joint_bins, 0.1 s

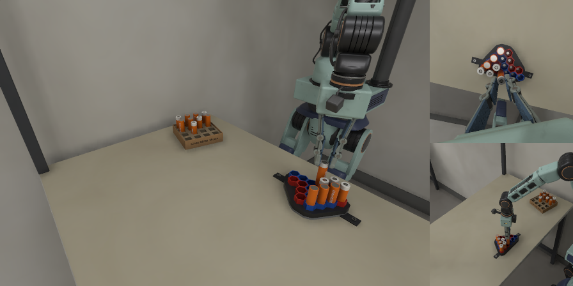R joints -33 29 -3 106 1 45 -2, 443 240 125, 0 -1 -100, 52 -85 1, 20. Torso joints 407. Base. Camera 978 472 462, -54 -68 -50, -78 62 0

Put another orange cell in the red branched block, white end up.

128 128 128 128 128 128 128 20 128 128 128 128
